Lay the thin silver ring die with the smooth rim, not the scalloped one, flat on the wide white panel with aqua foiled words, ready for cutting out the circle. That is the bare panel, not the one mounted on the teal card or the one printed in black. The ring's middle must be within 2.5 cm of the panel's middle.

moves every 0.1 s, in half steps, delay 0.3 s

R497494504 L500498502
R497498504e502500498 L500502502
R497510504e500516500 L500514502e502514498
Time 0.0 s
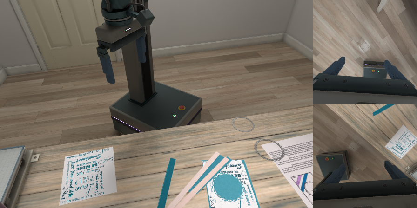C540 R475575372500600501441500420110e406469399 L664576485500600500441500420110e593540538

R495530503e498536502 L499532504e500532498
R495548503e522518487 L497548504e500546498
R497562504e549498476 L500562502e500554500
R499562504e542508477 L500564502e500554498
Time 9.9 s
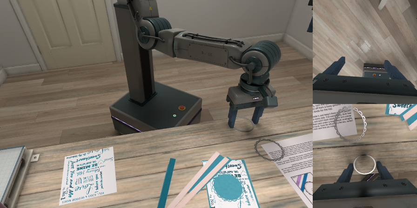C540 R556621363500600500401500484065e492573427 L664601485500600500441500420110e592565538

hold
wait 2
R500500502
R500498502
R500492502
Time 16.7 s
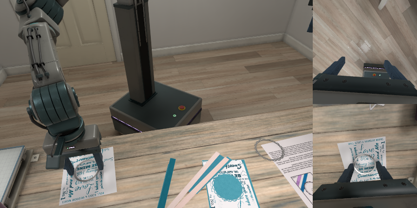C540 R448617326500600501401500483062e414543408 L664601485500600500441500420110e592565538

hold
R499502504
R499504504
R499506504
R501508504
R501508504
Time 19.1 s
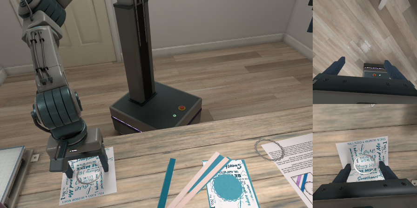C540 R448620326500600500401500483083e415545409 L664601485500600500441500420110e592565538

R498438512500500500505
R500432514
R499426518500500500505
R498424524
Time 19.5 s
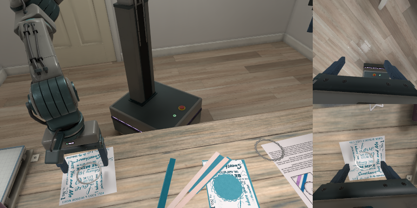C540 R448614327500600500401500483093e412541408 L664601485500600500441500420110e592565538

R498430526500500500505
R500442524
R500452522
R497458520
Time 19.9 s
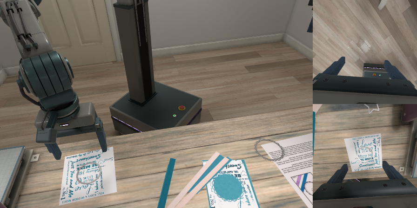C540 R448602329500600500401500484103e405529407 L664601485500600500441500420110e592565538

R499464518502500500504e511372471
R502476514
hold
R501492508
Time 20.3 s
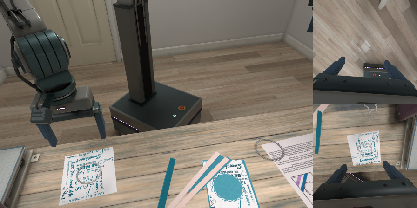C540 R448596332500600499401500484102e401511404 L664601485500600500441500420110e593565538

hold
hold
hold
hold
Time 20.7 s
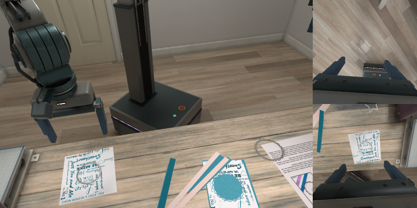C540 R448593333500600500401500484106e403500401 L664601485500600500441500420110e593566538

hold
hold
hold
hold
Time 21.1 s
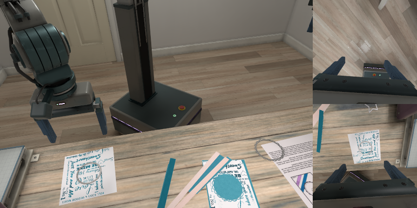C540 R448593333500600500401500484106e403500401 L664601485500600500441500420110e593566538

hold
hold
hold
hold
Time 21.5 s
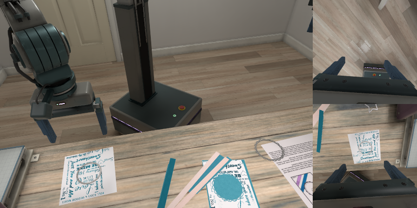C540 R448593333500600500401500484106e403500401 L664601485500600500441500420110e593566538

done
